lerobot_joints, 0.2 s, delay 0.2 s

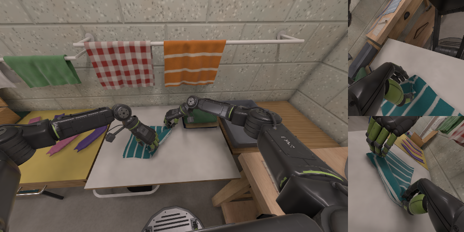R joints 72 26 -90 63 115 -47 -58, 569 -57 28, 2 10 -99, 21 97 10, 0, tips 17 44 122, 21 58 126, 4 58 126, -12 52 121, -28 53 109. L joints 80 35 -96 94 108 -63 -68, 428 81 61, 10 9 -99, 46 88 12, 40, tips 15 -19 125, 21 -74 125, 4 -74 125, -13 -74 122, -27 -77 110. Torso joints 436. Base. Head -8 45. Camera 105 -11 588, 70 -10 -71, -14 -99 0
{"right_j1.pos": 72.4, "right_j2.pos": 26.3, "right_j3.pos": -89.6, "right_j4.pos": 63.3, "right_j5.pos": 115.4, "right_j6.pos": -46.9, "right_j7.pos": -58.2, "right_grip.pos": 0, "right_thumb_x.pos": 16.6, "right_thumb_y.pos": 43.7, "right_thumb_z.pos": 122.5, "right_index_x.pos": 21.3, "right_index_y.pos": 58.4, "right_index_z.pos": 125.8, "right_middle_x.pos": 4.0, "right_middle_y.pos": 57.9, "right_middle_z.pos": 125.5, "right_ring_x.pos": -12.2, "right_ring_y.pos": 51.5, "right_ring_z.pos": 121.4, "right_little_x.pos": -27.6, "right_little_y.pos": 53.5, "right_little_z.pos": 109.5, "left_j1.pos": 80.3, "left_j2.pos": 35.5, "left_j3.pos": -95.8, "left_j4.pos": 94.1, "left_j5.pos": 107.8, "left_j6.pos": -62.9, "left_j7.pos": -67.8, "left_grip.pos": 42, "left_thumb_x.pos": 14.9, "left_thumb_y.pos": -19.2, "left_thumb_z.pos": 124.6, "left_index_x.pos": 21.3, "left_index_y.pos": -74.0, "left_index_z.pos": 125.3, "left_middle_x.pos": 3.9, "left_middle_y.pos": -74.4, "left_middle_z.pos": 125.1, "left_ring_x.pos": -12.9, "left_ring_y.pos": -74.4, "left_ring_z.pos": 121.6, "left_little_x.pos": -27.3, "left_little_y.pos": -76.7, "left_little_z.pos": 109.6, "t1.pos": 436.3, "forward.pos": 0.0, "left.pos": 0.0, "turn_left.pos": 0.0, "pan.pos": -8.0, "tilt.pos": 45.0}

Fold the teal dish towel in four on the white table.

{"right_j1.pos": 72.4, "right_j2.pos": 26.3, "right_j3.pos": -89.6, "right_j4.pos": 63.4, "right_j5.pos": 115.4, "right_j6.pos": -46.9, "right_j7.pos": -58.2, "right_grip.pos": 0, "right_thumb_x.pos": 17.1, "right_thumb_y.pos": 56.8, "right_thumb_z.pos": 117.1, "right_index_x.pos": 20.5, "right_index_y.pos": 47.2, "right_index_z.pos": 121.3, "right_middle_x.pos": 4.4, "right_middle_y.pos": 51.5, "right_middle_z.pos": 122.7, "right_ring_x.pos": -12.2, "right_ring_y.pos": 51.5, "right_ring_z.pos": 121.4, "right_little_x.pos": -27.7, "right_little_y.pos": 53.4, "right_little_z.pos": 109.5, "left_j1.pos": 78.5, "left_j2.pos": 34.8, "left_j3.pos": -95.9, "left_j4.pos": 90.9, "left_j5.pos": 107.0, "left_j6.pos": -62.5, "left_j7.pos": -70.7, "left_grip.pos": 41, "left_thumb_x.pos": 14.7, "left_thumb_y.pos": -19.0, "left_thumb_z.pos": 124.6, "left_index_x.pos": 21.2, "left_index_y.pos": -73.6, "left_index_z.pos": 125.3, "left_middle_x.pos": 3.9, "left_middle_y.pos": -73.9, "left_middle_z.pos": 125.1, "left_ring_x.pos": -12.8, "left_ring_y.pos": -74.5, "left_ring_z.pos": 121.5, "left_little_x.pos": -27.4, "left_little_y.pos": -76.1, "left_little_z.pos": 109.6, "t1.pos": 436.3, "forward.pos": 0.0, "left.pos": 0.0, "turn_left.pos": 0.0, "pan.pos": -8.1, "tilt.pos": 45.0}
